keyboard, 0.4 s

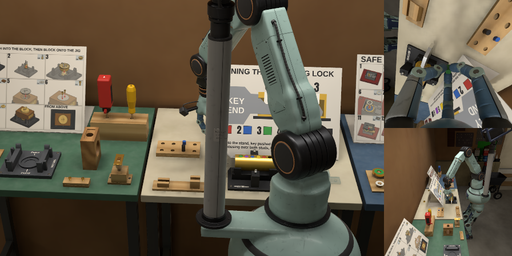R 74 1045 1647, 10 99 0, 9 -1 100, 7, tips 0 -11 145, 11 6 145, -10 6 145. Base. Camera 1163, 0 53 85, 100 -1 0

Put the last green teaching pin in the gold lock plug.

> d59 r2 s28 q1 x7
